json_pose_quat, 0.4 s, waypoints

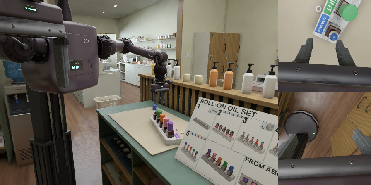R 402 -400 426, 0 0 -100, 0 -100 0, 110. L 306 490 152, 0 0 -100, -54 -84 0, 45. Base. Camera 666 -571 478, -42 88 -23, 90 43 -1
{"right": {"position": [0.402, -0.400, 0.426], "rotation": [0.000, -1.000, 0.000, 0.001], "gripper": 0.110}, "left": {"position": [0.306, 0.490, 0.152], "rotation": [0.001, 0.959, -0.284, -0.001], "gripper": 0.045}, "base": [0.000, 0.000, 0.000]}

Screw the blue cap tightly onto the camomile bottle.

{"right": {"position": [0.402, -0.400, 0.427], "rotation": [0.000, -1.000, 0.000, 0.000]}, "left": {"position": [0.263, 0.573, 0.134], "rotation": [-0.001, 0.998, 0.068, -0.001]}, "base": [0.000, 0.000, -0.001]}
